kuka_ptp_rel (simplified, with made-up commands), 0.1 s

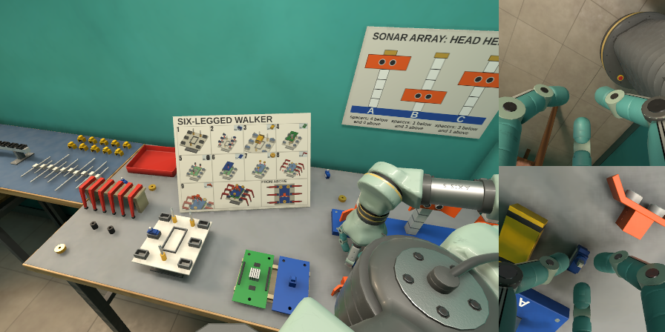R joints 92 124 -115 134 -133 88 130, 127 -503 41, 0 0 -100, 80 60 0, 28, tips 0 -23 147, 19 11 147, -19 11 147. L joints 109 63 -83 129 -114 129 -67, 348 286 282, 0 0 -100, 0 -100 0, 30, tips 0 23 147, 20 -11 147, -20 -11 147. Torso joints 357. Base. Head -47 38. Camera 81 -64 604, 53 -58 -62, -74 -68 0

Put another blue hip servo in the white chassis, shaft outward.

R: PTP_REL {A1 0.14, A2 -0.22, A3 -0.62, A4 -0.19, A5 -0.20, A6 -0.46, A7 0.36}
R: GRIP(28.1)
L: GRIP(30.0)
